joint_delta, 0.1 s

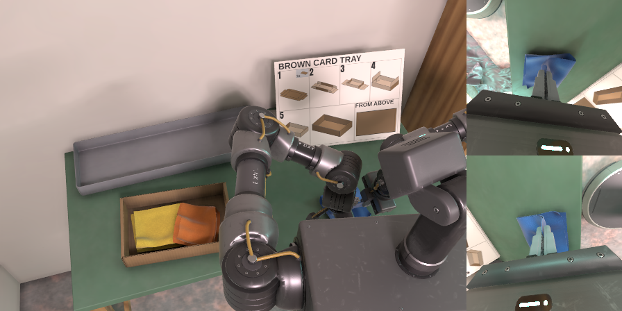R joints 89 17 -115 122 -66 -31 90, 439 -111 60, 28 10 -96, -94 -19 -29, 3. L joints 84 -1 -110 114 -70 -37 124, 416 -26 59, 33 -21 -92, 93 24 28, 2. Torso joints 810. Base. Camera -242 295 1203, 61 -2 -79, -6 -100 -2

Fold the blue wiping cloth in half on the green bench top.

R498501498499500497498499 L500493496500492496515498
